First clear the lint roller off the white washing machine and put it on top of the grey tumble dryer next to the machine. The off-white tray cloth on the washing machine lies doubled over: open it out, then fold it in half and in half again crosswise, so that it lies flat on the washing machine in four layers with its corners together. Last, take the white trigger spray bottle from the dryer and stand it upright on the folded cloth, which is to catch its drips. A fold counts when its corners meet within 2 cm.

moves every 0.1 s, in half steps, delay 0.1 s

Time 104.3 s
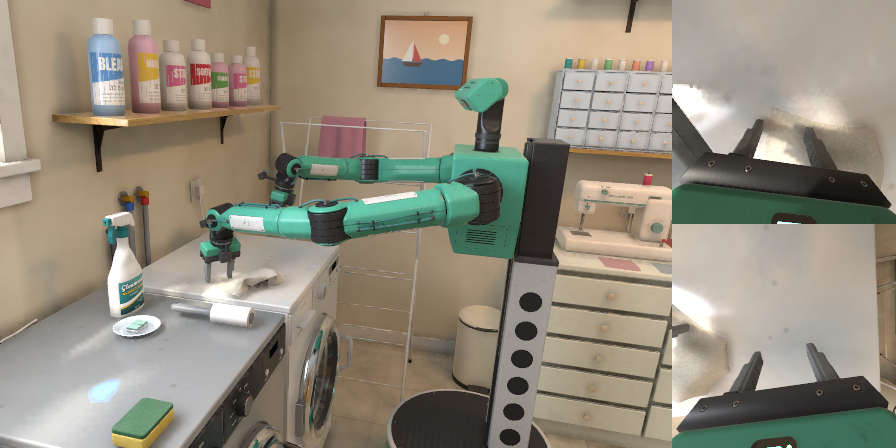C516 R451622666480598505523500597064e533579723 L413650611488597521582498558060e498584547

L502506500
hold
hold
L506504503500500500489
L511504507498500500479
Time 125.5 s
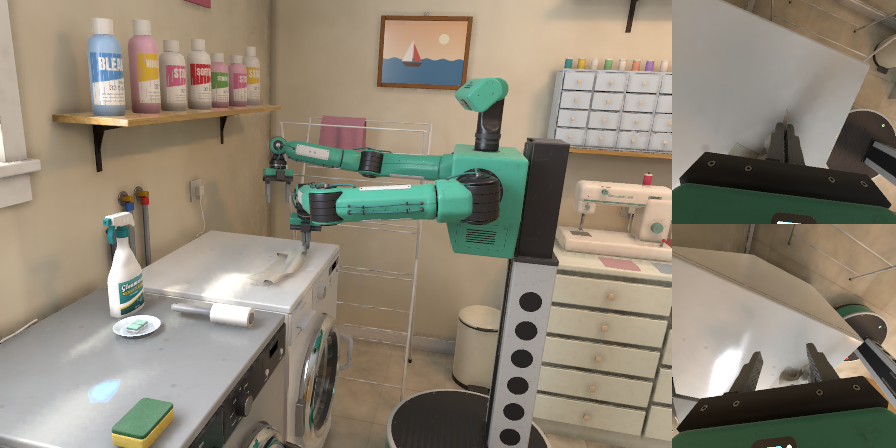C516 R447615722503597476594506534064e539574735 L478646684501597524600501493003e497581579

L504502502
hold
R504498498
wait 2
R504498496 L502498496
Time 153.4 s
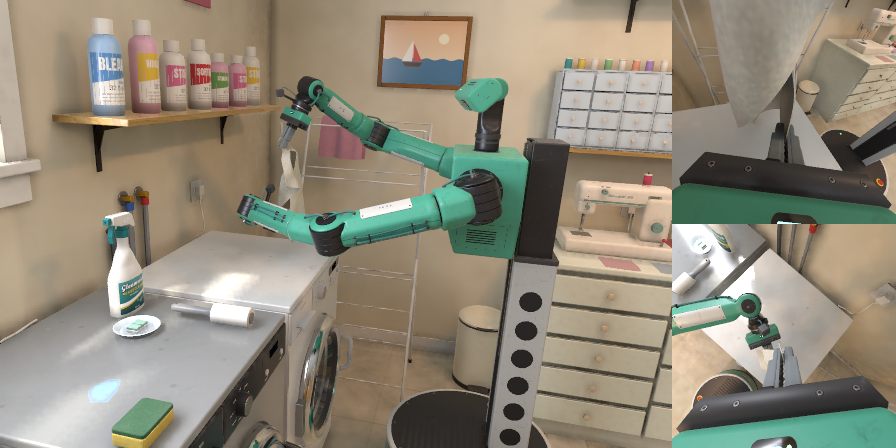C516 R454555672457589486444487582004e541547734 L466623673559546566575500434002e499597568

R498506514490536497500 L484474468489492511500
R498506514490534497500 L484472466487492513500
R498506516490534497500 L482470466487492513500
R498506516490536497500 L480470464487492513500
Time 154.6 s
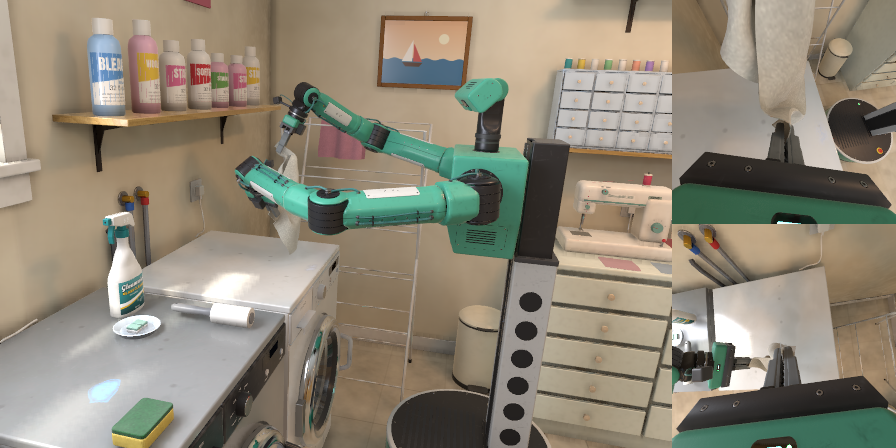C516 R451561683457590499522511597003e542549736 L453606650529576558585507448002e497576547

R499512512490536497500 L478472464487490513500
R497514512490536497500 L476474466487490513500
R495516513490534497500 L477476470487492513500e502468496
R495520513490534497500 L477480470487492511500e500468500
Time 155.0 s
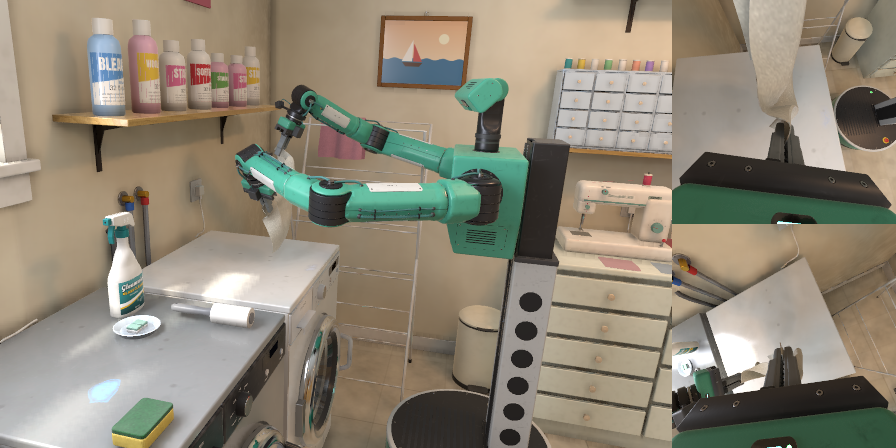C516 R450564685460592503547518586003e541550735 L448601643517584552587511453002e498570543

R495522513488536497500 L479482474485490510500
R495522511488536497500 L480486480485488510500
R495524511490534497500 L482488484487488509500
R495526509490534499500 L482488482485490510500
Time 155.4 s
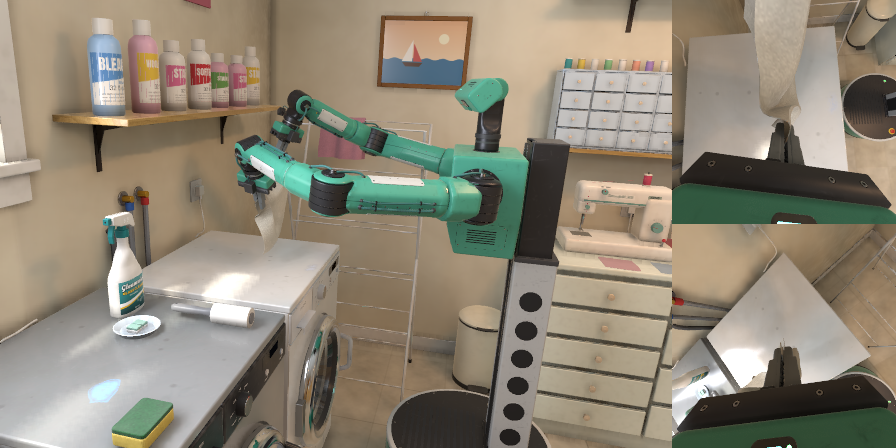C516 R448569688463593505569523569003e540553734 L442598637507590543590513458002e498563542

R495528507490534499500 L482488482485490510500
R497528506490536497500 L480488482485490512500
R497528506488536497500 L480490482485490510500
R496528504488536497500 L480488482487488509500
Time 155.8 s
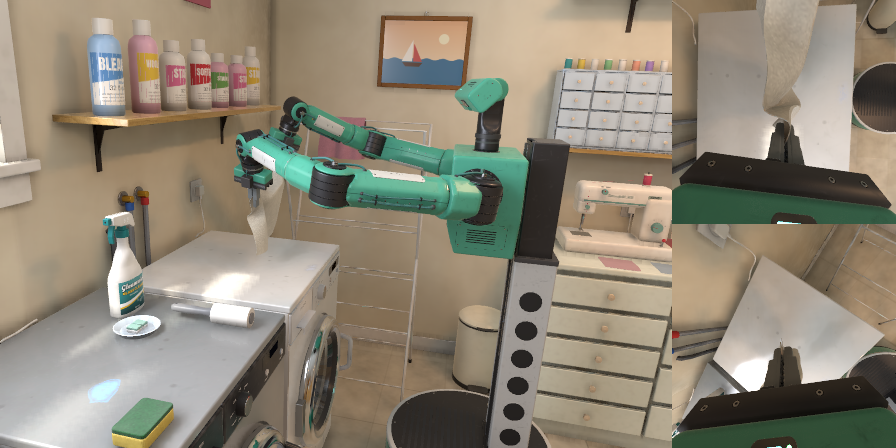C516 R446575690467594507585527546003e539556733 L437596633497594533592516463002e498559543

R494528505490536497500 L480490482487488509500
R494526503490534497500 L480490482485490510500
R496528502490534497500 L478488482485490510500
R497526506490534499500 L478490484485490510500
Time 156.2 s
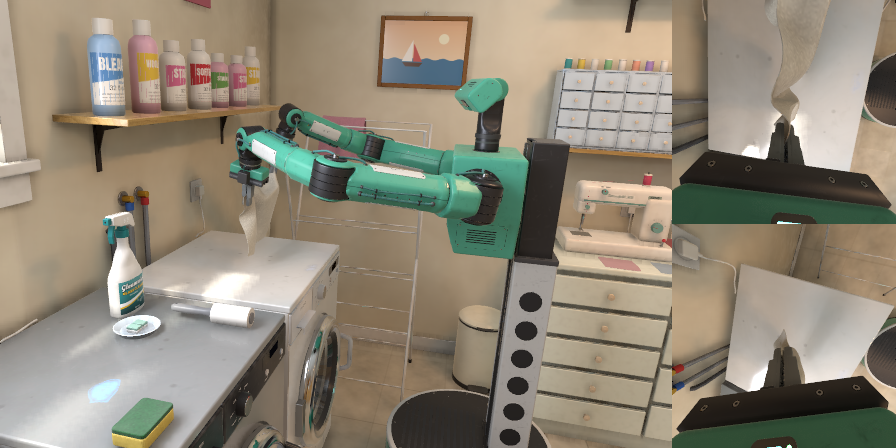C516 R445582690471595508594527519003e537559731 L432594629488597523593519469002e498555545

R495526507488534499500 L478488482485490510500
R494528505488536497500 L480488482487490509500e500480520
R496528502490534497500 L484492486489490509500
R498522502492530499500 L487492489491492507500
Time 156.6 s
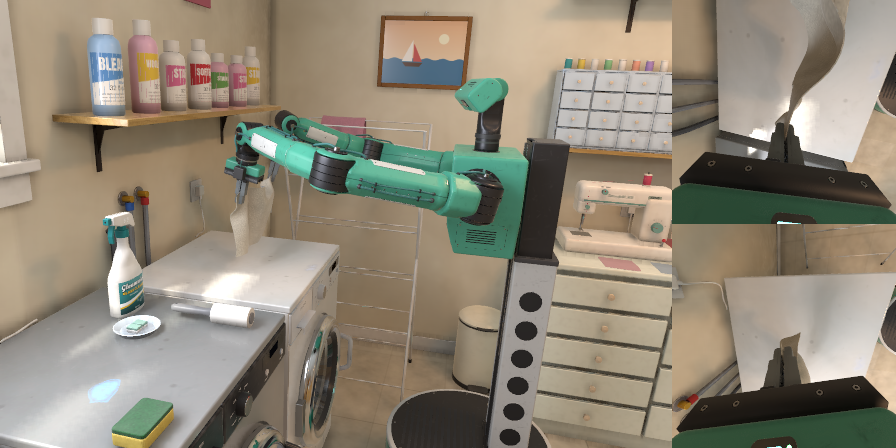C516 R443589692474596507596526491003e536563730 L427592625480597511594522474002e499551548

R500512502494518499500 L495494494
hold
hold
hold
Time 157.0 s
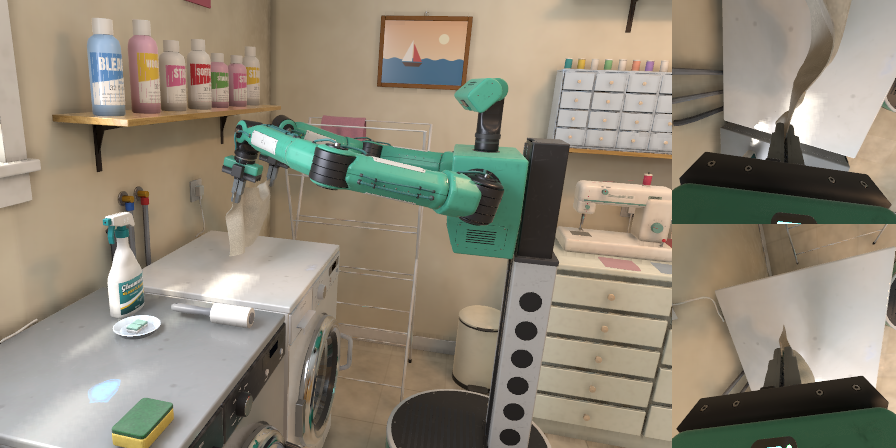C516 R442592692477597506594524476003e536565729 L425591624477597506594524476002e499549550

L502498500
hold
hold
hold
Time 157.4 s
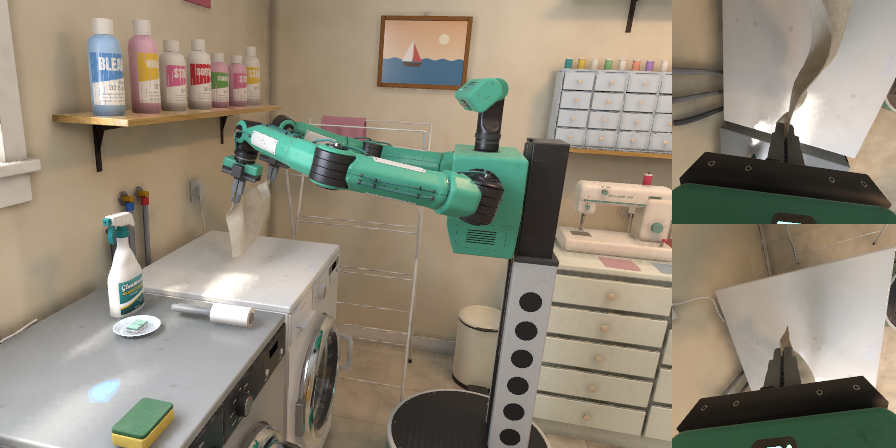C516 R442592692477597506594524477003e536565729 L424591624477597506594524476002e499549550

hold
hold
hold
hold
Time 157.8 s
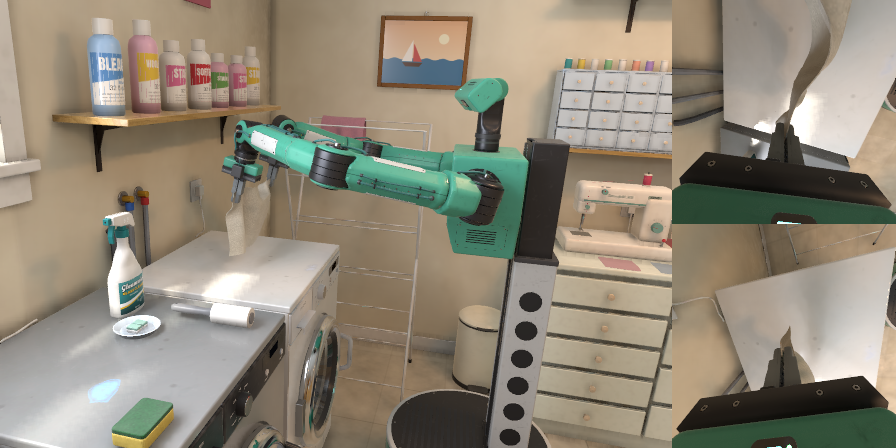C516 R442592692477597506594524477003e536565729 L425591624477597506594524476002e499549550

hold
hold
hold
hold
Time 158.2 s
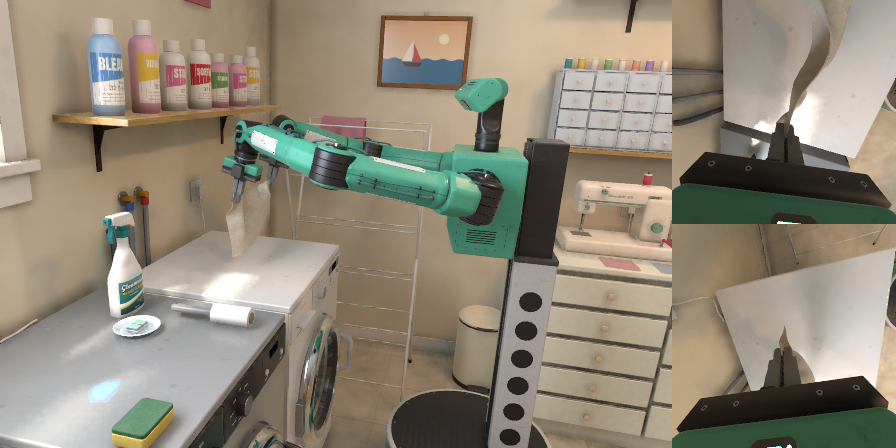C516 R442592692477597506594524477003e536565729 L425591624477597506594524476002e499549550

hold
hold
hold
hold
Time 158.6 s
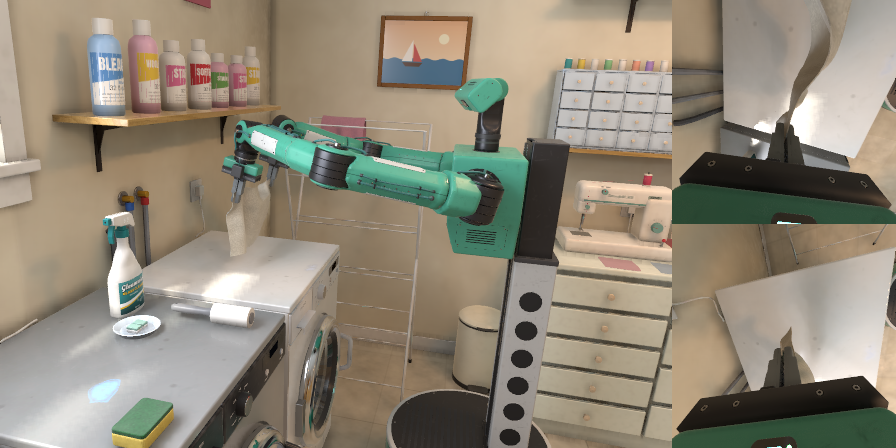C516 R442592692477597506594524477003e536565729 L425591624477597506594524476002e499549550

hold
hold
hold
hold
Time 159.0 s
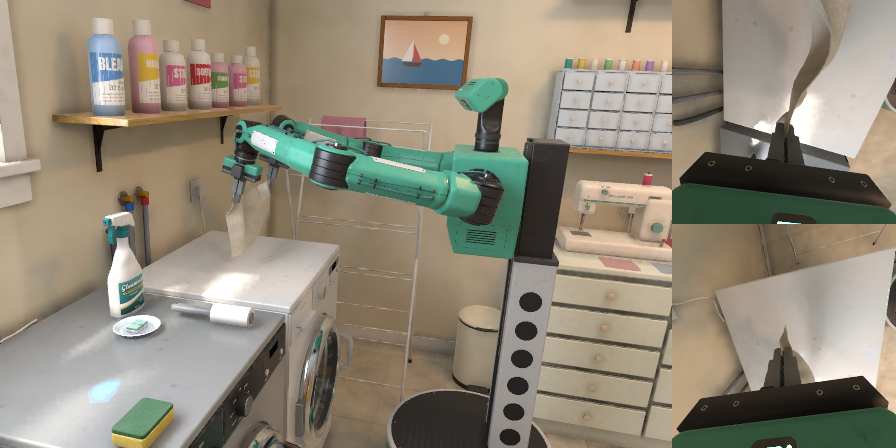C516 R442592692477597506594524477003e536565729 L425591624477597506594524476002e499549550

hold
hold
hold
hold
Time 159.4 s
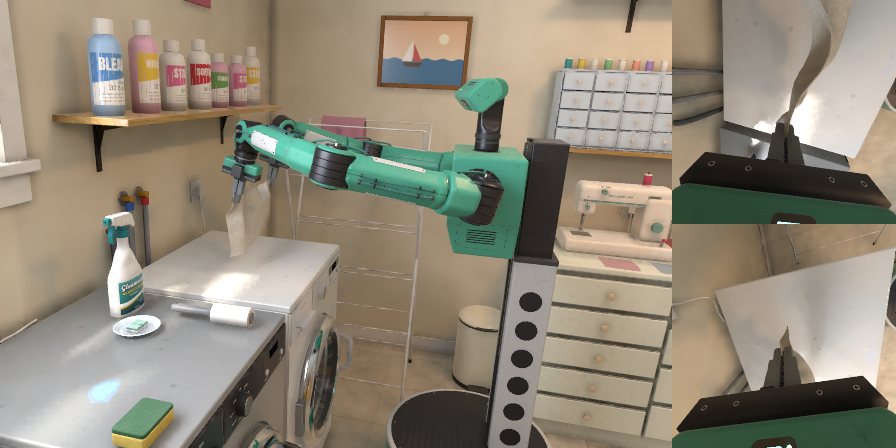C516 R442592692477597506594524477003e536565729 L425591624477597506594524476002e499549550

hold
hold
hold
hold
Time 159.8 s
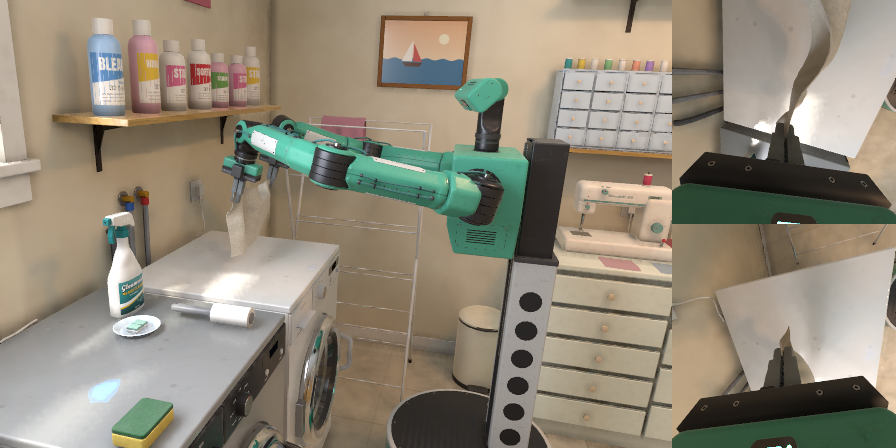C516 R442592692477597506594524477003e536565729 L425591624477597506594524476002e499549550

hold
hold
hold
hold
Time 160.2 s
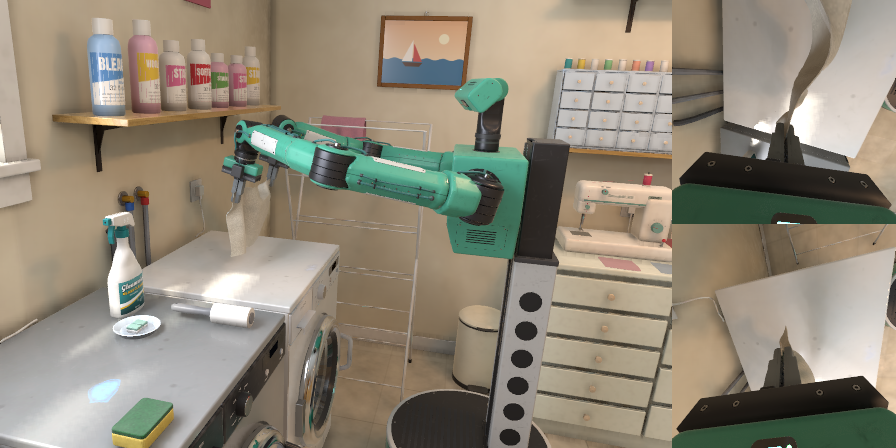C516 R442592692477597506594524477003e536565729 L425591624477597506594524476002e499549550

hold
hold
R485498488502498504500 L487500487500500504500
R467500475503496508500 L467500473501500508500
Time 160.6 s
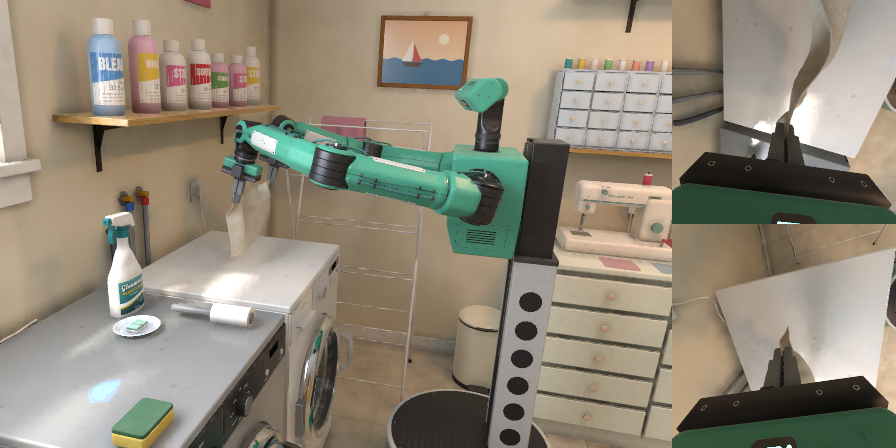C516 R442592692477597506594524477003e536565729 L425591624477597506594524476002e499549550

R456502465505492510500 L456502463503500510500
R454502463505492510500 L453502461503498512500
R453500461505492511500 L453500461503498512500
R458502464505492511500 L458502462503500512500
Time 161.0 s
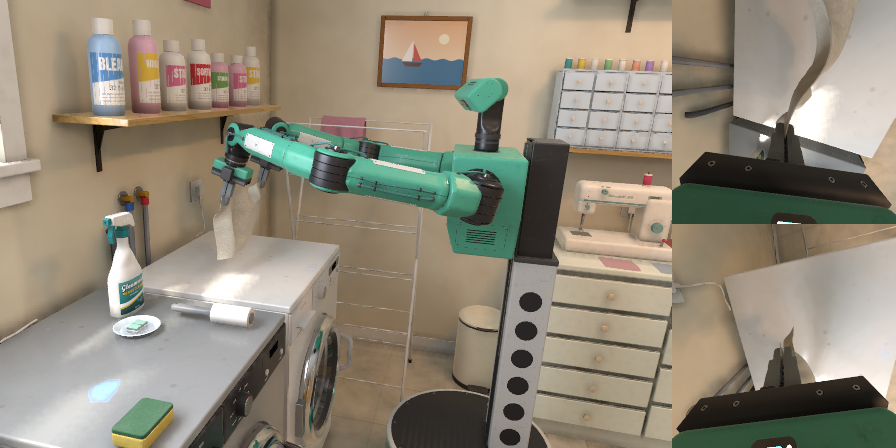C516 R433593685471595507594530482003e532563719 L415592617471595508592530477002e499551548

R478518468505492510500 L476518466501500510500
R501538472505494508500 L498536468501500508500e503518470
R526552481503496506500 L524548477e507522457
R543556491e511552541 L540554483e507526457
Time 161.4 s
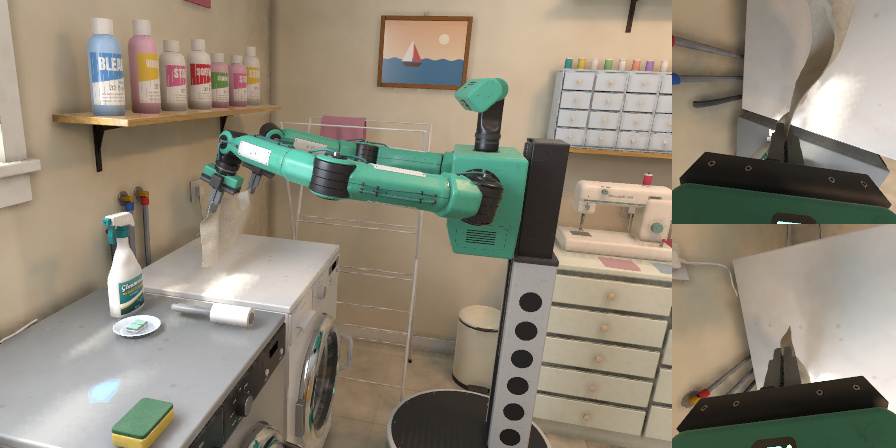C516 R427598678465593510592536489003e530565713 L409597609464593509590537477002e499554542

R550558495498500500500 L549558489e510526459
R549560493 L551560488e512528458
R549558491500500500500 L551558486500500502500e512524460
R551556490500500502500 L551556488
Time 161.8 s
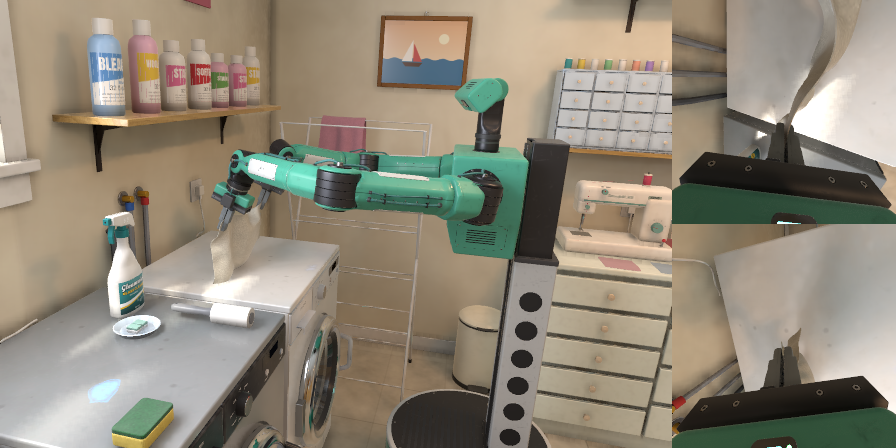C516 R437611675463593509592537489003e533576723 L418610606464593509590538477002e502559531

R553556490500500504500 L553554488500500502500
R553554490500500504500 L553552490502500504500
R553554490500500504500 L553554488502500504500
R553552488 L553554488500500504500
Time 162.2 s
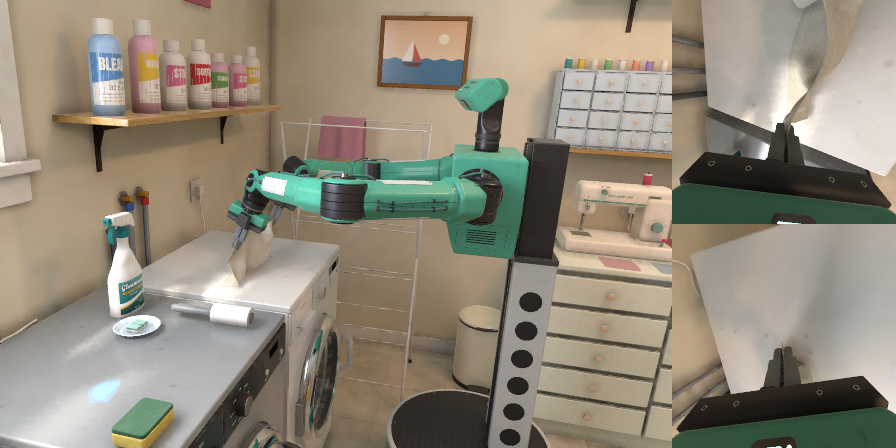C516 R448624673461592510591540489003e537584730 L429622603461592510589540478002e506564521

R553554488500500504500 L555554488500500504500
R553552488500500504500 L553550490500500504500e514516476
R551546490500500504500 L551544490500500504500
R547538491500500504500 L549536491501500506500
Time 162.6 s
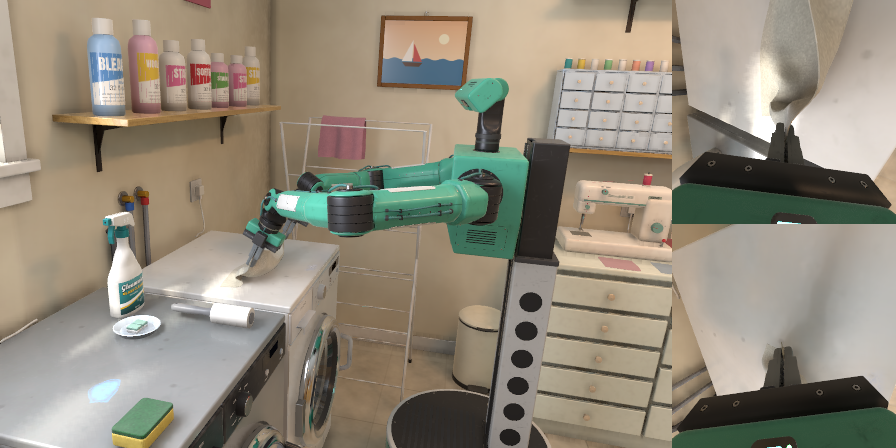C516 R459636670458590510590543489003e542593736 L441635600459590511588543478002e510568514

R543530491503500506500 L545532491501500506500
R543528489503498506500e513514511 L543528489502500504500
R543526491501498506500 L543526491502502504500
R541524491500500504500 L543522491501502506500
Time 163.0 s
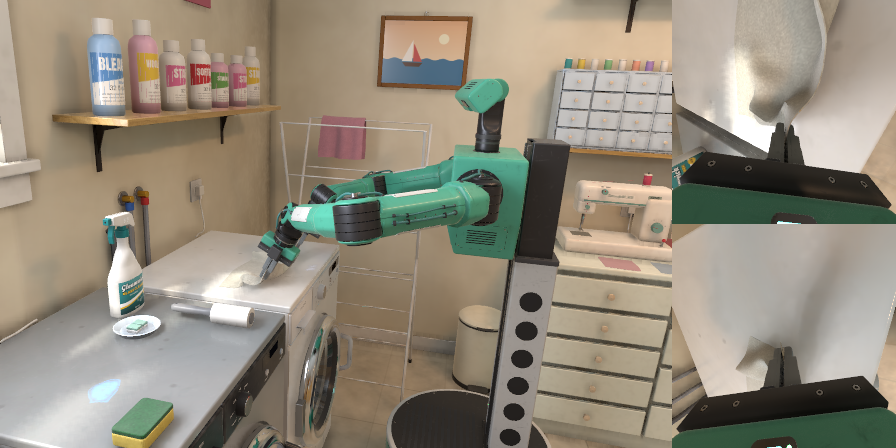C516 R469643667455588511588546490003e545597739 L450643597455589511586546479002e513572508

R539524492500500504500 L542522493501500506500
R533516492500500504500 L531518493
R520508498 L520510496500500502500
R506502501
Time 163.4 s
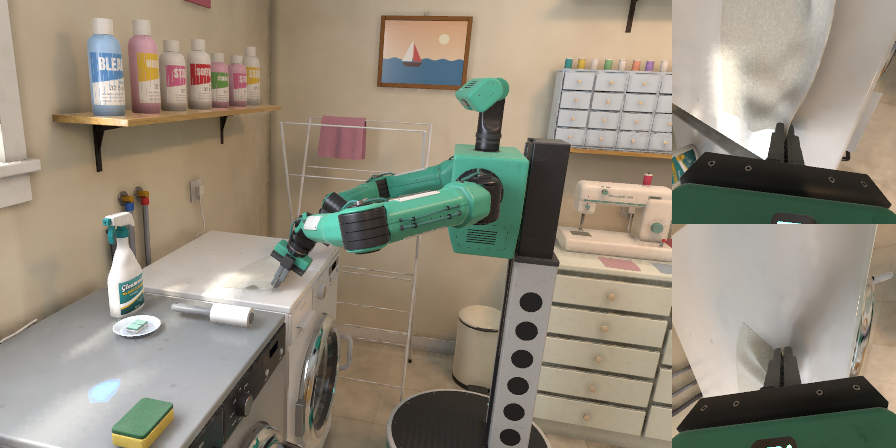C516 R477648665452587512586549490003e548601741 L458647595452587513584550479002e517574504

hold
hold
hold
R502498500500500502500
